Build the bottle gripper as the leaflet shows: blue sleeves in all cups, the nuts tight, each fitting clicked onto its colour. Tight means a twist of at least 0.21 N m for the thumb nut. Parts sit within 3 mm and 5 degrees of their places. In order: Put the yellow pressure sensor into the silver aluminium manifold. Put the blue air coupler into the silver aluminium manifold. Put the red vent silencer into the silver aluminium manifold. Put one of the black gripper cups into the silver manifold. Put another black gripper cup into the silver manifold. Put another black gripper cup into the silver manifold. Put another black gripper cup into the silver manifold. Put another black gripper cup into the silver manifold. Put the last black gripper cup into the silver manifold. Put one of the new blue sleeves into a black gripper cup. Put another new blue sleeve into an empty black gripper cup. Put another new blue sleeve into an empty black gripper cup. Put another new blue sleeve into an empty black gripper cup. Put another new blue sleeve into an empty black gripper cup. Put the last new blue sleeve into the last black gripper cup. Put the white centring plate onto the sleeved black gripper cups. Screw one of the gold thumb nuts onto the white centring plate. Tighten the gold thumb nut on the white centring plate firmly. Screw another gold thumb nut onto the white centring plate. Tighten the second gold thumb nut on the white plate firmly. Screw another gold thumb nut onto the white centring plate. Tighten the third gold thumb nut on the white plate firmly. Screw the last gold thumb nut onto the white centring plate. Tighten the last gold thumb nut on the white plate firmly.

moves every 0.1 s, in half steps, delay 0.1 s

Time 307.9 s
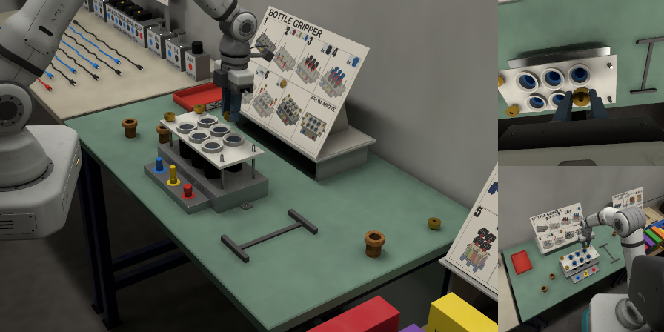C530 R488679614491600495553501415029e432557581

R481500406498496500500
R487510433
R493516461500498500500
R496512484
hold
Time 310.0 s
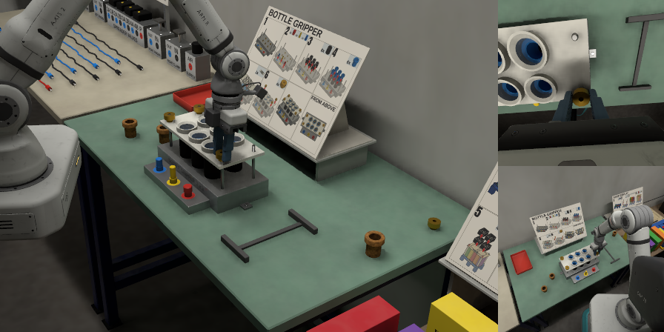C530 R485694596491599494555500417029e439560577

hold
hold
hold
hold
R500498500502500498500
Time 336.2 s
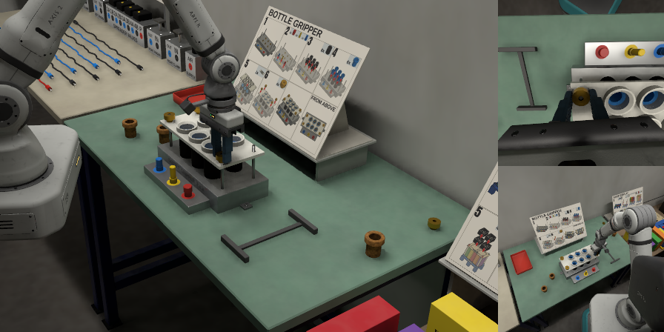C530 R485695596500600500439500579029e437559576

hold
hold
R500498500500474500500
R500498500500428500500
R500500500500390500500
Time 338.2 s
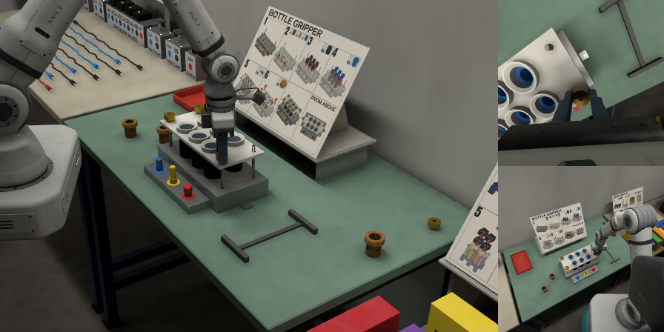C530 R485694596500600500514500401029e437558576

R500500500500526500500
R500500500500572500500
R500500500500608500500
R500500500500622500500
R500500500500624502500
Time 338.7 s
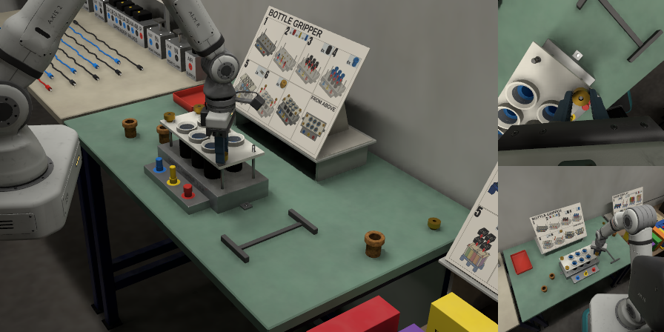C530 R485694596500600500462500408029e437558576

R500500500500624502500
R500500500500624500500
R500500500500624500500
R500500500500624500500
R500500500500624500500
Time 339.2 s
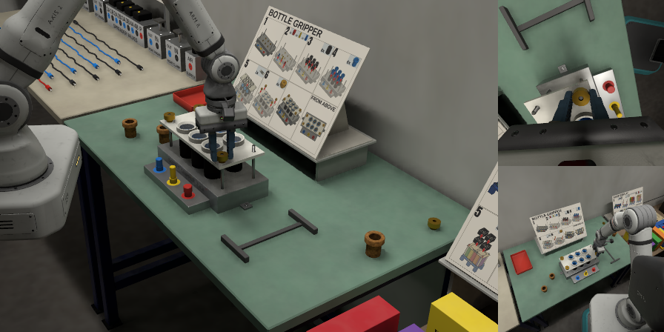C530 R485694596500600500400500490029e437558576

R500500500500626500500
R500500500500626500500
R500500500500600500500
R500500500500556500500
hold
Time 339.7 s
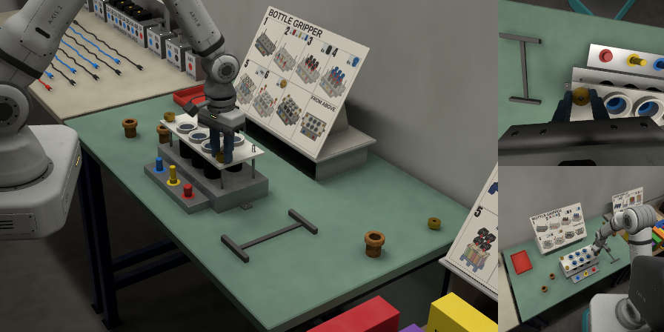C530 R485695596500600500435500576030e437558576

hold
R500500500
R500500500500500500515
hold
hold
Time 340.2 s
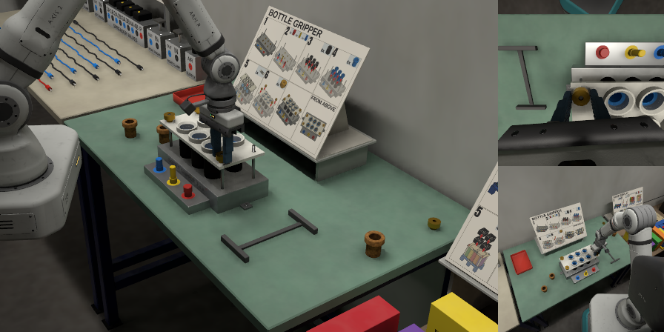C530 R485695596500600500437500578041e437559576

hold
hold
R500500500
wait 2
R500476500
R500454500500494500500
R500456500500460500500
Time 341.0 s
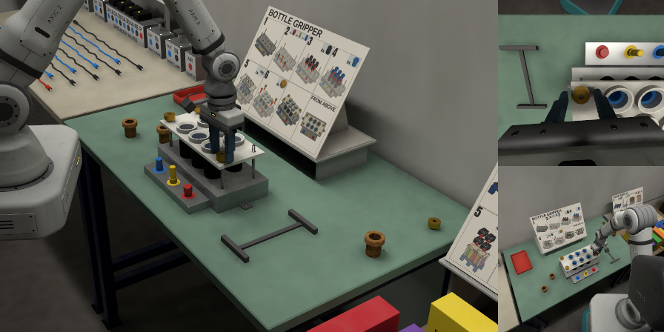C530 R485690596500600500436500577044e434556575

R498474500500422500508
R500486502500402500500
R500486502500398500500
R500486502500396500500
R503486503500396500500
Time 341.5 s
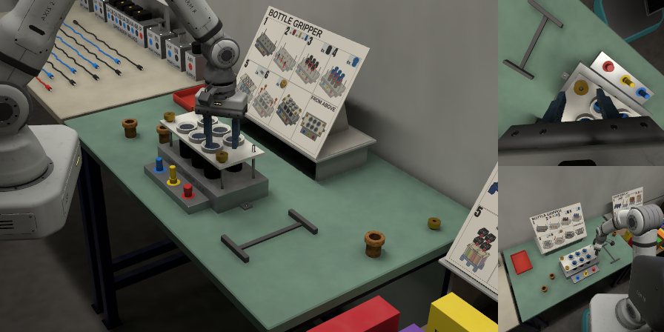C530 R485685597500600500400500509052e431554574

R503488505500396500500
R503488505500398500500
R504488507500398500500
R504488509500396500500
R506490509500396500500
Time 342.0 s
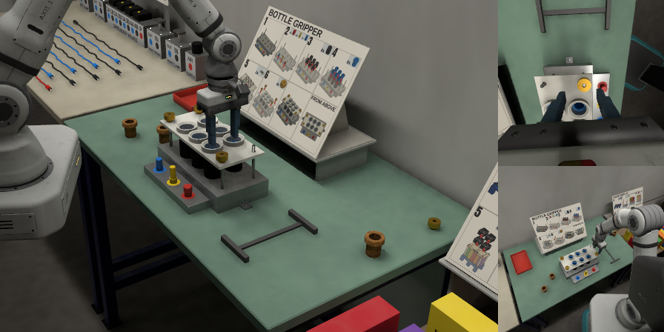C530 R486682598500600500432500427052e430553574

R506492509500396500500
R505492511500398500500
R505494511500398500500
R507494513500396500500
R507496511500396500500
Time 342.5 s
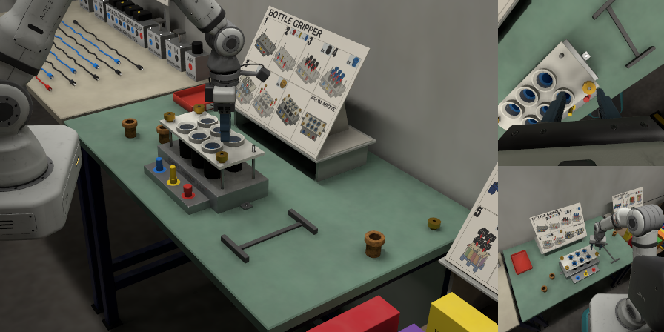C530 R488681601500600500515500401052e430553575

R507496511500396500500
R507498511500398498500
R507498513500398498500
R507500513500396500500
R507500513500396500500
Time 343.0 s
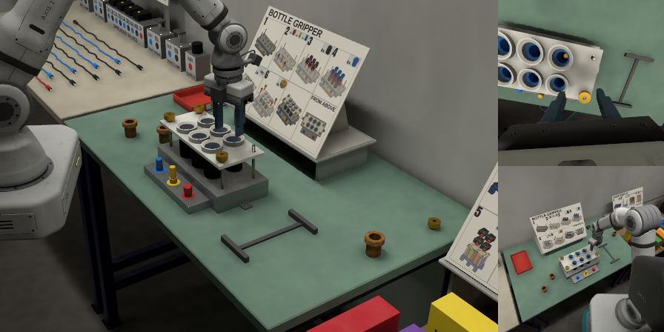C530 R489680604500600500587500451052e431554576

R507500513500398500500
R507500513500398500500
R505500513500396500500
R505502511500396500500
R507504511500396500500
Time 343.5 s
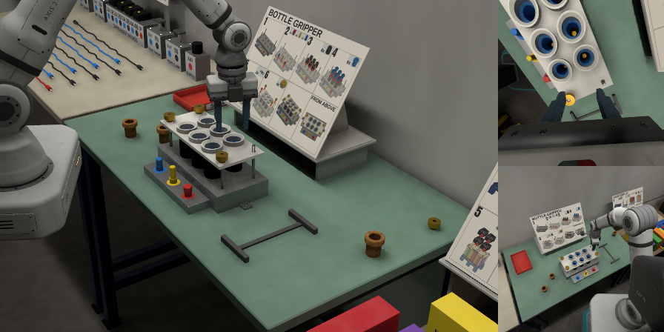C530 R491680607500600500592500539052e432556578

R507508511500398500500
R506510509500398500500
R504510507502398500500
R503510505502398500500
R500512502500404498500
